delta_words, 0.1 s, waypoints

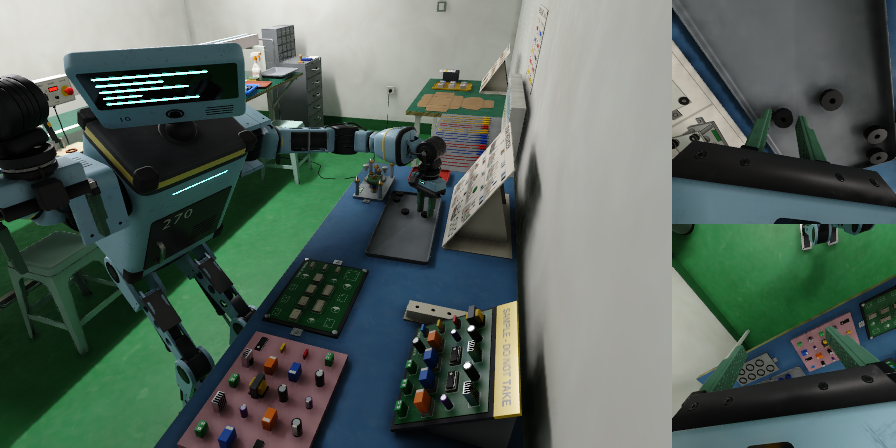R -420 337 525, 0 100 0, 59 0 81, 110. L 276 654 1187, 0 100 -1, -55 1 84, 35. Base. Camera 682, -1 51 86, 100 2 0

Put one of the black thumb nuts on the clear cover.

R right 0 L down 3 near 1 cw 1 B500500500
